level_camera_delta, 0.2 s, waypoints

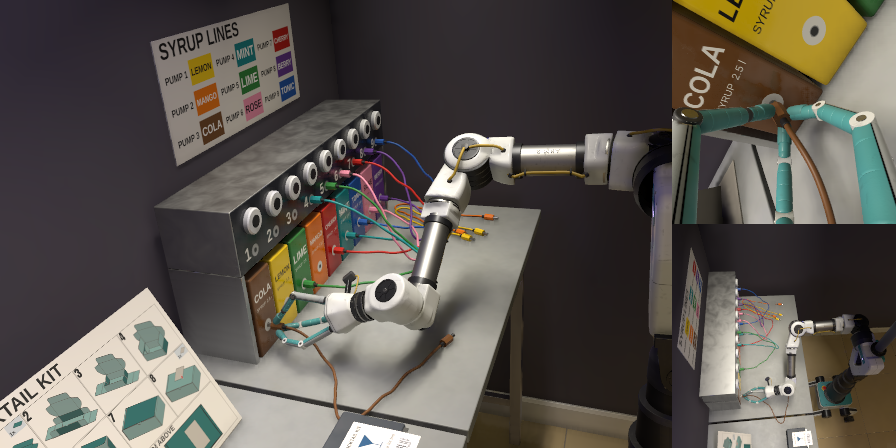R -193 745 1161, -84 39 38, 36 92 -16, 11, tips 0 -17 197, 9 4 198, -7 5 198. Base. Camera 1681, -4 41 91, 99 10 0

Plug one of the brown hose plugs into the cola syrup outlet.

R495500504500500500515t500522492i469483483m531480482 B500500500
